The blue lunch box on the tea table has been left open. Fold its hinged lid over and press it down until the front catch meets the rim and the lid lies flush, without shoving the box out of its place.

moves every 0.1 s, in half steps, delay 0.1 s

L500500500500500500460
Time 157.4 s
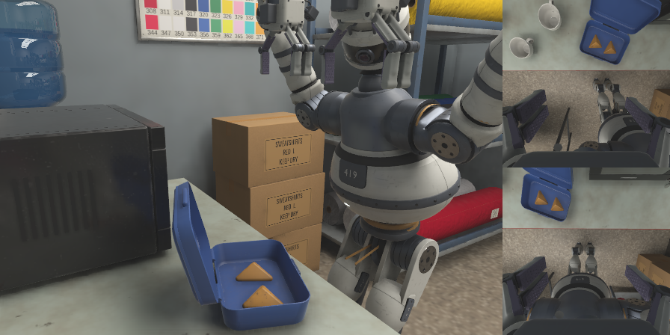C516 R517506459500600500449500586120e515468523 L540508395500600500449500586120e601479388

L489504499500496500460
L475510498500488502460
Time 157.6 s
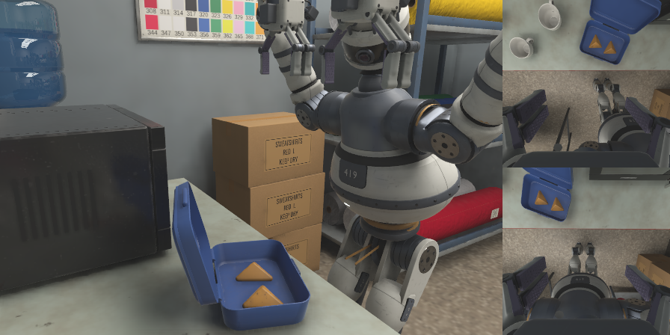C516 R517506459500600500449500586120e515468523 L540508395500600500449500586120e601479388

L450518496501474504500
L425524496502460508500
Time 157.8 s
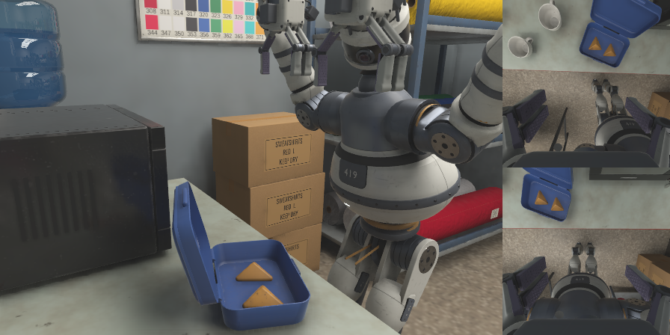C516 R517506459500600500449500586120e515468523 L538509395500600500446500584120e599479388

L404536495504450509460
L387546495505440513476
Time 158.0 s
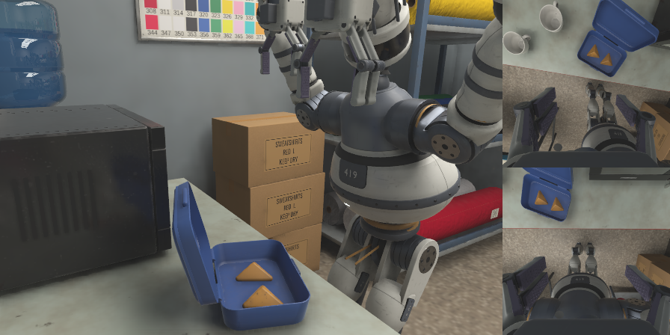C516 R517506459500600500449500586120e515468523 L528512394497600501431497573084e594478390

L379554495503436514500e423512515
L378558497503434514500e420518518
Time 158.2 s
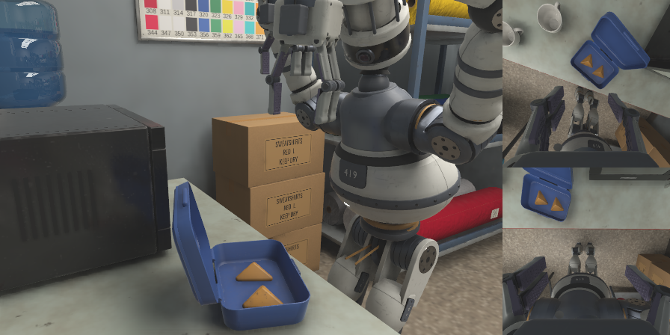C516 R517506459500600500449500586120e515468523 L516517394493600502417493556074e587478392

L376560498504434516500e417522523
L379558493504434516500e416528529
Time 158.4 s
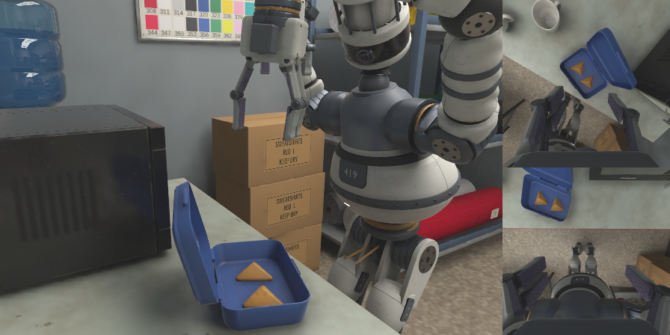C516 R517506459500600500449500586120e515468523 L503523394490599502407490535074e577480394

L389554494503438514500e419534530
L404552497501444512500
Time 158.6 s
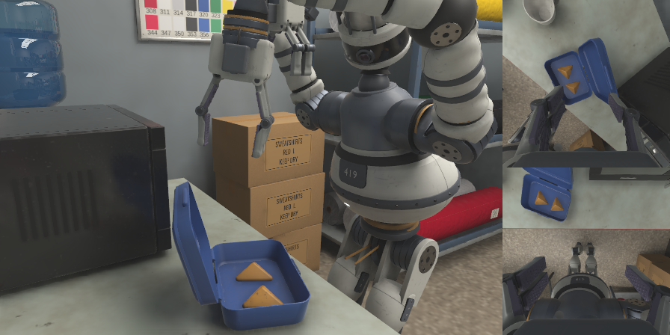C516 R517506459500600500449500586120e515468523 L494528393486599501402486517074e568483397

L426540500501456512500
L448530498500470510500
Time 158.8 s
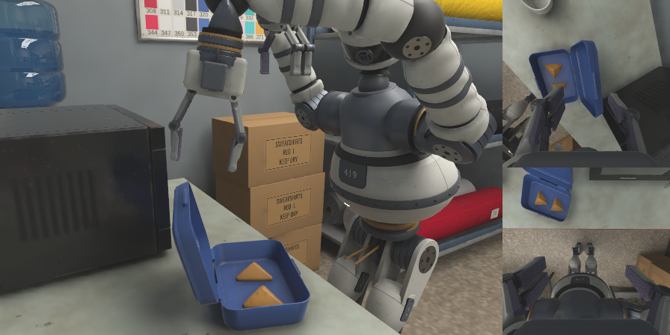C516 R517505459500600500449500586120e515468523 L482534393483598498402483493074e560488400

L470516497499484506500
hold
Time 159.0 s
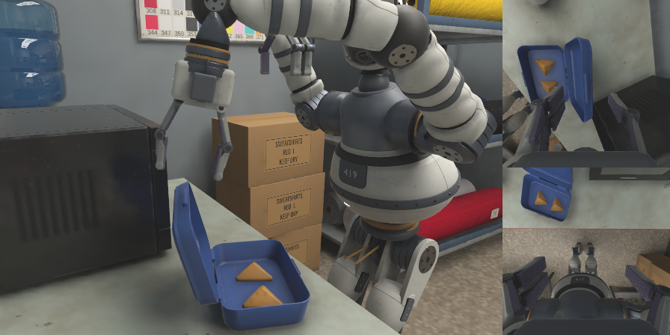C516 R517506459500600500449500586120e515468523 L477537393481598497403480484074e555490403

hold
L500500500
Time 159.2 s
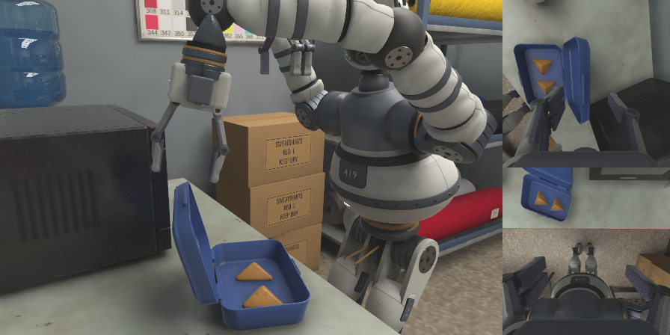C516 R517506459500600500449500586120e515468523 L477537393480598496404480483074e554491403

hold
L498504500
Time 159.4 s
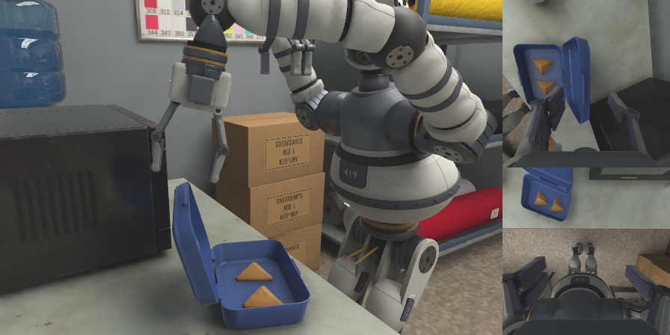C516 R517506459500600500449500586120e515468523 L477537393480598496404479483074e555491403

L496518499
L493538496
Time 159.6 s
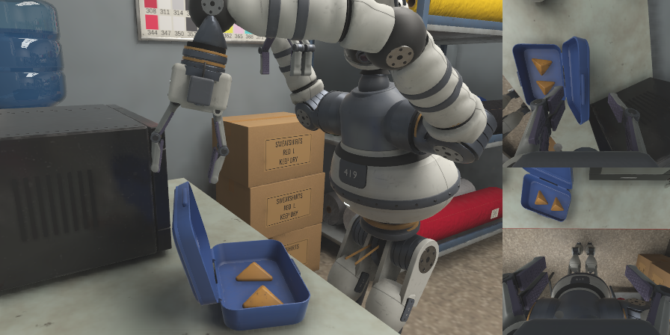C516 R517506459500600500449500586120e515468523 L476538393480598496404479483074e555491403

L488560495
L488572495
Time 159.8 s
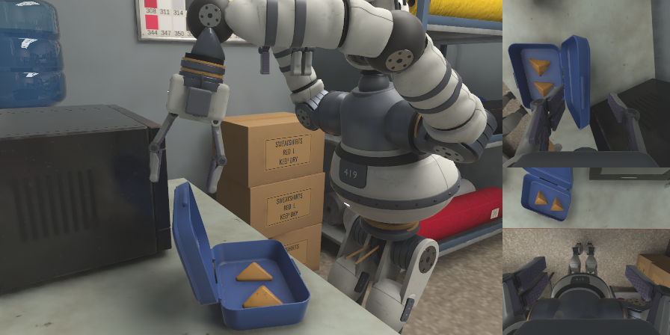C516 R517506459500600500449500586120e515468523 L475543392480598496404479483074e554492403

L493572496
L499558496
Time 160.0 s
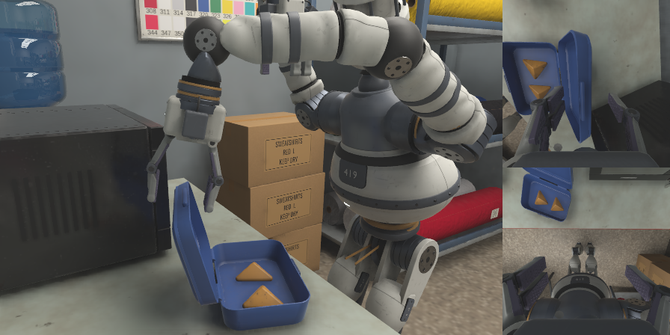C516 R517506459500600500449500586120e515468523 L474551392480598496404480483074e553494401

L513540501e514502480
L525518508e528488479
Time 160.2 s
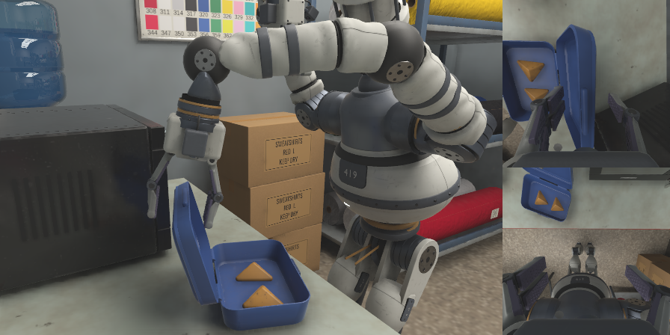C516 R517506459500600500449500586120e515468523 L474557391480598496404479483074e553496400

L538492511
L546474511500500502474
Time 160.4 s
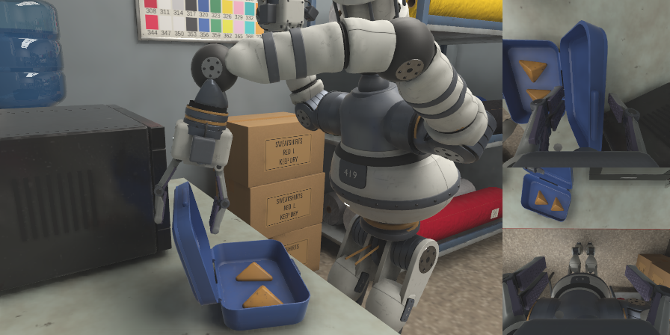C516 R517505459500600500449500586120e515468523 L477558392479598496404479483074e556495398

L546472509500500502500
L543476508500500502478
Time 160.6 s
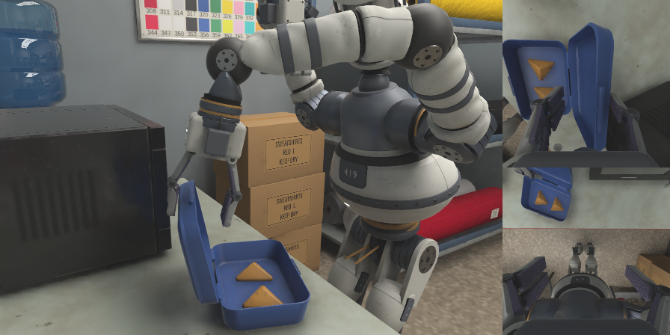C516 R517505459500600500449500586120e515468523 L481556393478598496404478483074e561491396

L543482508500500502500
L546490509500500502513
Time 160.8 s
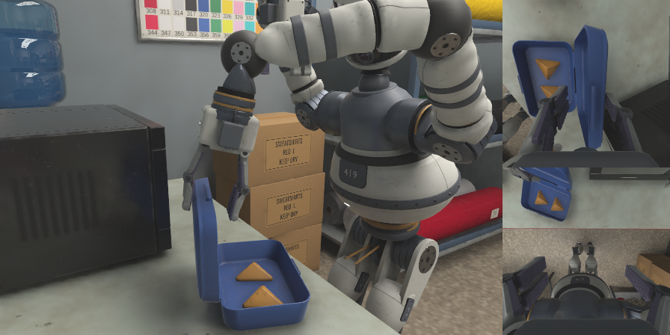C516 R517506459500600500449500586120e515468523 L487552394477597496404476483050e566487395

L541502508501500504500
L534512506499500504540e537492485
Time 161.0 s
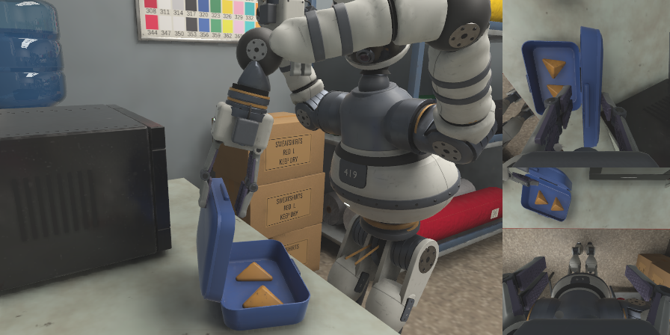C516 R517506459500600500449500586120e515468523 L491552395475597495405475483054e571484394

L532526504499500504533
L532538506499500504500
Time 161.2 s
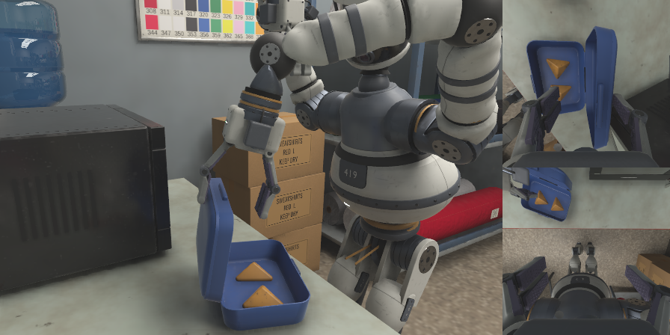C516 R517506459500600500449500586120e515468523 L495554396473596495405472483094e575483392

L532546506499500504500
L532552506499500504500
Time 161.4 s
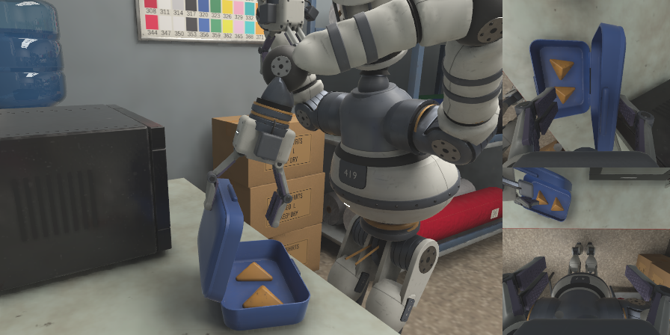C516 R517505459500600500449500586120e515468523 L498558396471595494406470483096e578483391

L539554509501500504500
L544550510501500504500e524498490
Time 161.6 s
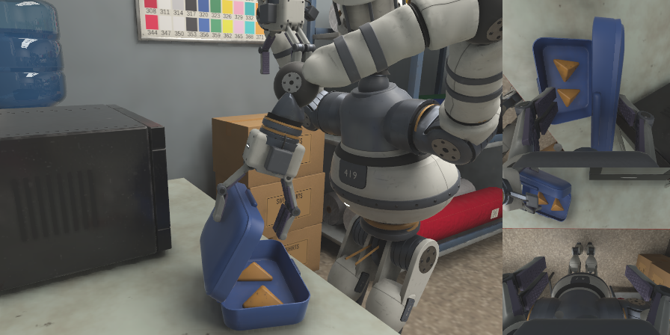C516 R517506459500600500449500586120e515468523 L502564397469595494407469483096e580482390

L541544508499500504500
L532538506
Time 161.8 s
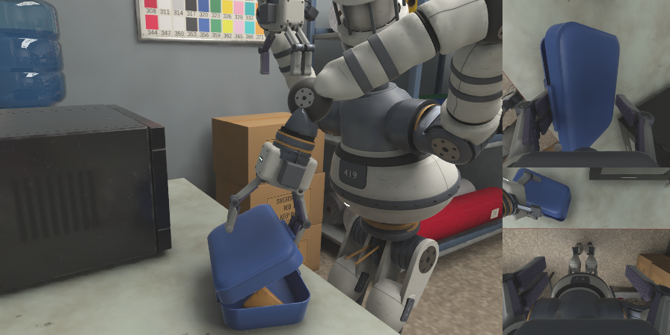C516 R517505459500600500449500586120e515468523 L506569398467594494407467483096e583482389

L524532504500500500500
L517524504
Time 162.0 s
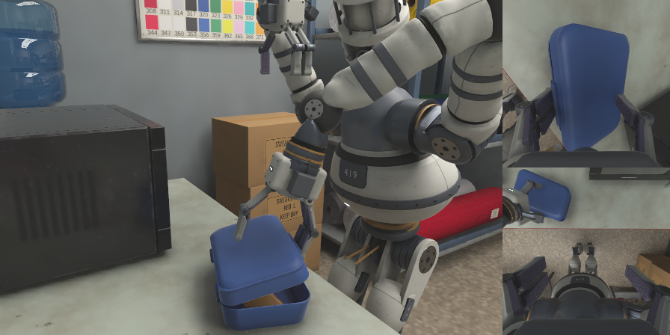C516 R517506459500600500449500586120e515468523 L510573399466594494408466483096e584481390

L519516503
L524508506501500496500
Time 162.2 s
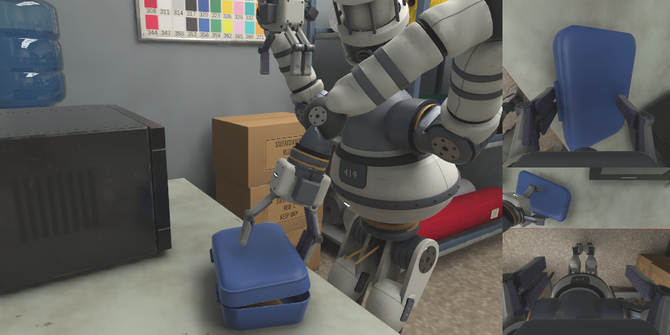C516 R517506459500600500449500586120e515468523 L511575399466594494408466483096e583481390

L534502506501500494500
L541500508502500493500
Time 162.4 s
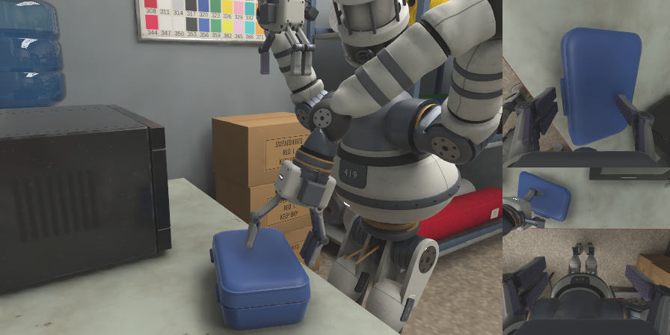C516 R517506459500600500449500586120e515468523 L513576399467594494407467483096e584480390

L544500510502500491500e527498493
L537502509e521500493
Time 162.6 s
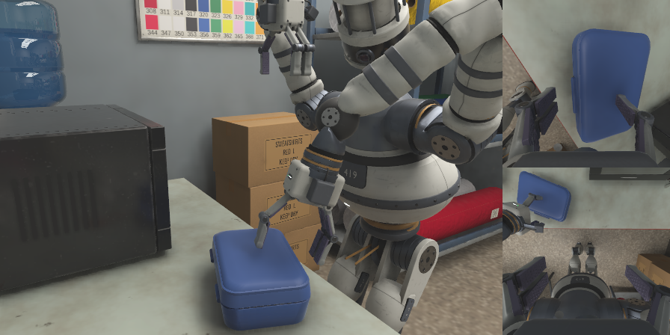C516 R517506459500600500449500586120e515468523 L519576400470595495406469483096e587479390

L522506505501500496500e509500496
L511510501
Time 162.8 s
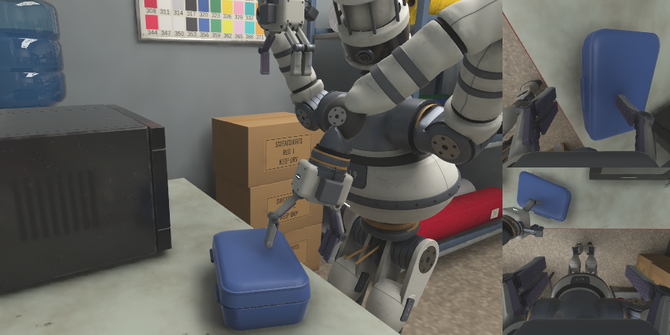C516 R517505459500600500449500586120e515468523 L522576401471596495406471483096e590479389

L504514501
L500512502500500498500
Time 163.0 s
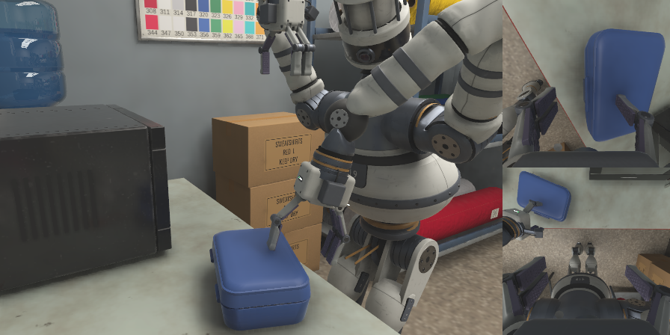C516 R517506459500600500449500586120e515468523 L523577401472596495406472483096e590479389

hold
hold
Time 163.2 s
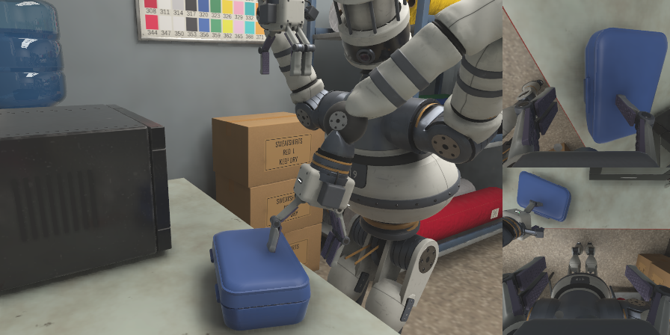C516 R517506459500600500449500586120e515468523 L523578401472596495406472483097e589479390

hold
L501484496501500496523
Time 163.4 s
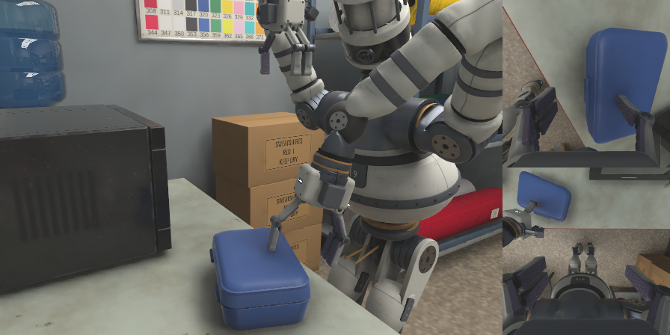C516 R517506459500600500449500586120e515468523 L523578401472596495406472482097e589479390

L502458493502500491500e528506487
L509426485501502489500e551518471
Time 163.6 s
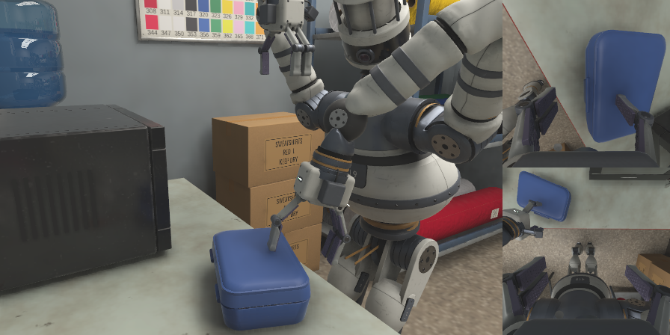C516 R517506459500600500449500586120e515468523 L523576401474596495405473482096e589479390

L515408478503502487500e556532459
L519400469502500485500e548538459
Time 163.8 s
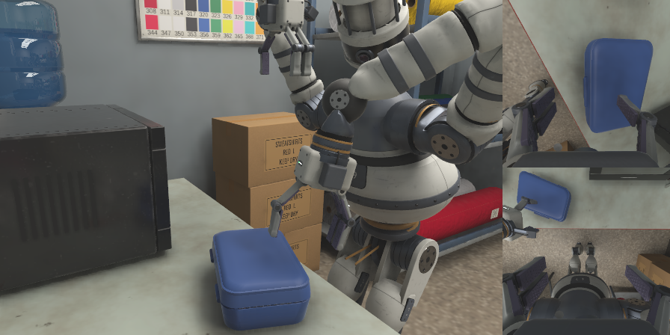C516 R517506459500600500449500586120e515468523 L524570400477597495404476483100e594481387

L522408466504500484500e529536466
L519428470503500487500e515526478
